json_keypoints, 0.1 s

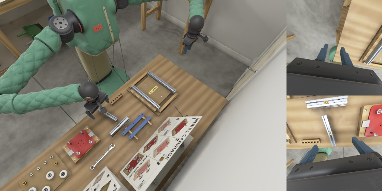R 584 -412 124, -1 5 -100, 14 -99 -5, 110. L 691 270 151, -1 0 -100, -1 -100 0, 40. Base. Camera 1018 -549 974, -32 37 -87, 74 67 2
{"right": {"points": [585.3, -417.5, 243.6, 575.3, -347.4, 126.9, 593.3, -476.0, 120.6]}, "left": {"points": [692.2, 269.6, 271.2, 691.1, 239.7, 151.1, 691.6, 299.6, 151.2]}, "base": [0.0, 0.0, 0.000]}

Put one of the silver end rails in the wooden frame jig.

{"right": {"points": [587.2, -409.9, 247.0, 577.2, -340.6, 129.9, 596.3, -469.1, 124.4]}, "left": {"points": [692.1, 269.6, 272.2, 691.2, 239.7, 152.2, 691.6, 299.5, 152.2]}, "base": [0.0, -0.1, 0.000]}
